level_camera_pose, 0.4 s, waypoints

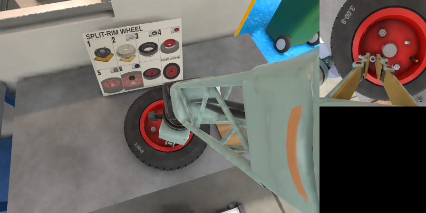R 56 676 178, -1 100 0, 29 0 96, 18. Base. Camera 1575, 1 91 42, 100 -1 0
R514669294499600500529500596018 B500500500

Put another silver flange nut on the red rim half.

R515669294500600500580500559009
